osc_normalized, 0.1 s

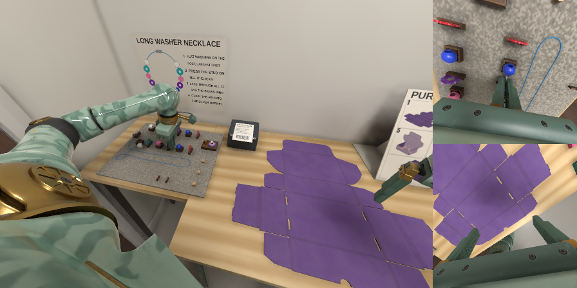R 468 -162 175, 0 0 -100, 0 -100 0, 110. L 406 484 25, -5 10 -99, -91 -43 0, 4. Base. Head 38 42. Camera 148 52 452, 58 46 -67, 62 -79 0

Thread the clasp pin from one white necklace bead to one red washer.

[0.000, 0.000, 0.000, 0.000, 0.000, 0.000, -1.00, 0.003, 0.001, 0.009, -0.011, -0.007, 0.001, 1.00, 0.000, 0.000, 0.000, 0.000, 0.000]
